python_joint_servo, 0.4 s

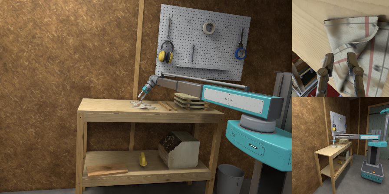R joints 74 231 259 38 -91 1, 427 -897 933, 58 19 -79, -77 -19 -61, 21. Torso joints 588. Camera 760 760 1242, -22 -96 -17, -97 21 8
arm.servo_j([1.295, 0.231, 0.259, 0.656, -1.591, 0.026])
arm.gripper.move(0.021)
torso.move(0.588)

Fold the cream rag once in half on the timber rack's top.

arm.servo_j([1.215, 0.201, 0.228, 0.639, -1.549, 0.311])
torso.move(0.587)
